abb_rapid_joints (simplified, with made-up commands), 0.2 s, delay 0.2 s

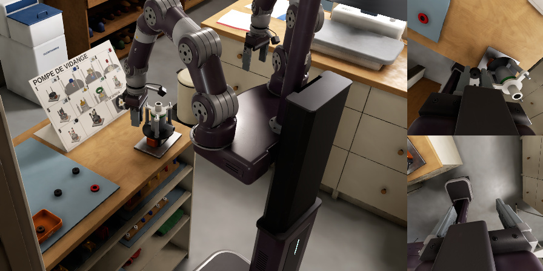R joints 28 -9 33 123 0 33 -28, 278 -306 310, 0 0 -100, 0 -100 0, 94. L joints -6 28 35 94 -2 24 37, 433 153 183, 1 1 -100, 49 -87 -1, 25. Torso joints 893. Base. Camera -576 998 1159, 50 -61 -62, -74 -67 6
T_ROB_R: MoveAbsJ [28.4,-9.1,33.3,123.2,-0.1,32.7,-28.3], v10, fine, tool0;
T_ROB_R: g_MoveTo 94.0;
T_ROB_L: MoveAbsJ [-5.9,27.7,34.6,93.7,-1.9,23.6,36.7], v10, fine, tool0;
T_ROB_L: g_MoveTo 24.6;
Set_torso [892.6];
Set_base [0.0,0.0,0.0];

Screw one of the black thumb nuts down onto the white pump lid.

T_ROB_R: MoveAbsJ [28.3,-9.1,33.2,123.2,0.0,32.7,-28.3], v10, fine, tool0;
T_ROB_L: MoveAbsJ [-17.0,24.6,33.0,95.0,-0.5,27.2,61.9], v300, fine, tool0;
T_ROB_L: g_MoveTo 0.0;
